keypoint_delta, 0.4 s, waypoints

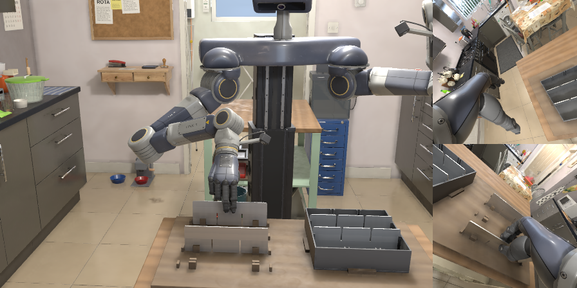R 32 510 1099, -1 100 -8, -11 -9 -99, 0, tips 15 39 124, 24 52 125, 6 52 125, -10 40 59, -21 40 53. L 516 225 994, 0 100 0, -8 0 100, 96, tips 15 12 123, 21 -106 124, 4 -106 125, -13 -107 122, -28 -104 102. Camera 574, 0 29 96, 100 1 0

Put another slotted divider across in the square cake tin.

R501498501498499498499499498t501510496i499495498m500495497r499502497l500501498 L500500500500500500500500500
